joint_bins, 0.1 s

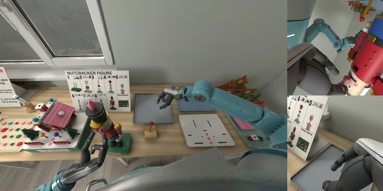R joints 14 61 -24 131 51 -57 63, 395 -198 190, -4 53 -85, 100 -2 -7, 14, tips 15 26 124, 15 67 125, 7 44 74. L joints -35 28 -8 130 138 -48 136, 270 103 269, 80 -38 46, 42 91 2, 15, tips 15 -27 125, 15 -67 125, 6 -45 71. Torso joints 418. Base. Head -16 48. Camera 111 -22 623, 64 -18 -74, -28 -96 0

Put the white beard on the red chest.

135 123 127 122 118 111 141 37 128 128 128 128 128 128 128 128 128 125 133 136 129 131 121 125 40 128 128 128 128 128 128 128 128 129 128 128 128 128 128 128
